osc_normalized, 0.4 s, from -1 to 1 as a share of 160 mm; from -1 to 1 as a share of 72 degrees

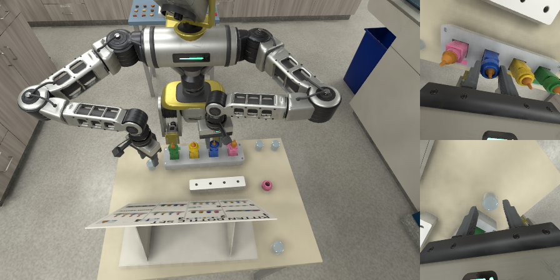R 301 -170 901, 1 0 -100, -61 -80 0, 50. L 271 69 935, 0 0 -100, 10 -100 0, 35. Base. Camera 747 8 1614, -59 6 -81, 7 100 2

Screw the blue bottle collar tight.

[0.000, 0.000, 0.000, 0.000, 0.000, 0.000, 0.09, 0.001, 0.000, 0.001, 0.000, 0.000, -0.310, 0.52, 0.000, 0.000, 0.000]
